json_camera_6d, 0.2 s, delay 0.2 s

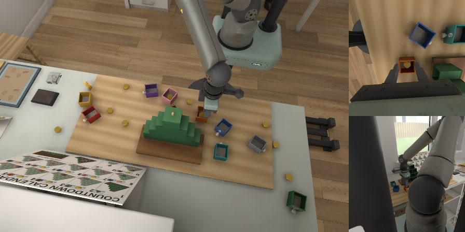R 131 -26 852, -1 46 89, -14 88 -45, 44. Base. Camera 819, 2 -46 -89
{"arm": {"position": [0.131, -0.026, 0.852], "rotation": [0.991, 0.128, -0.049, -0.136, 0.881, -0.454], "gripper": 0.044}, "base": [0.000, 0.000, 0.000]}

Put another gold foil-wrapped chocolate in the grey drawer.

{"arm": {"position": [0.221, -0.017, 0.842], "rotation": [0.976, -0.188, 0.113, 0.219, 0.870, -0.441], "gripper": 0.044}, "base": [0.000, 0.000, 0.000]}
